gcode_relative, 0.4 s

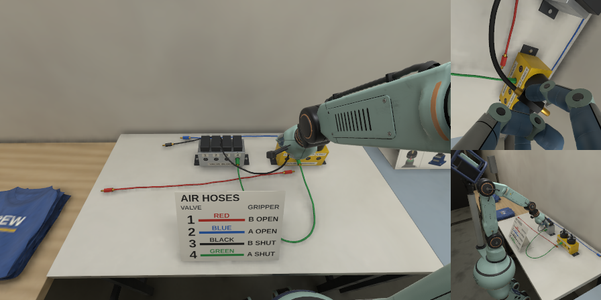R 409 -102 216, 48 -17 -86, 82 -28 51, 18, tips 0 28 100, 11 2 141, -12 1 141. Base. Camera 49 193 670, 66 -15 -74, -22 -98 0

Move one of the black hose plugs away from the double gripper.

G91 G1 X-0.8 Y-41.1 Z-24.9 A0.6 B2.6 C2.5 S3.2
